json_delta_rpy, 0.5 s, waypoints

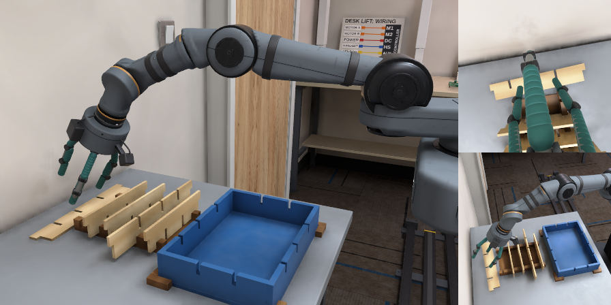R 867 152 64, 52 3 -85, 48 -84 26, 90. Base. Camera 172 799 447, 40 -86 -32, -90 -43 0

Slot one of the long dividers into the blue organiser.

{"arm": {"position": {"x": 0.6, "y": -0.4, "z": -12.0}, "rotation": {"roll": 0.3, "pitch": -0.4, "yaw": -0.2}}, "base": {"forward": 0.0, "left": -0.1, "turn_left": 0.0}}
